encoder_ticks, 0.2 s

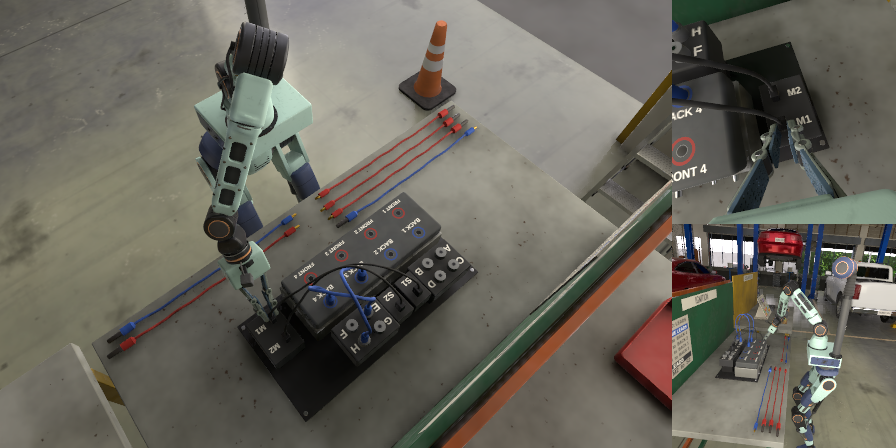R joints 9 40 -36 120 97 35 -120, 485 -281 95, 49 -6 -87, -3 -100 5, 14. Torso joints 381. Base. Camera 881 -370 1161, -39 31 -87, 63 78 -1
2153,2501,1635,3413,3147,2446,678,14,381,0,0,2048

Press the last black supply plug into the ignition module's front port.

2157,2514,1640,3409,3155,2446,672,7,381,0,0,2048
